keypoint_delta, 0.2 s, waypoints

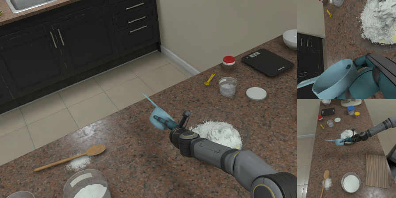R -44 757 791, -71 -3 70, 41 79 45, 74, tips 13 -4 105, 17 84 106, 3 81 105. Camera 1834, -8 63 77, 99 12 0

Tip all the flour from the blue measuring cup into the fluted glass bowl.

R468504500495538501503493499t500521502i500488502m500490499
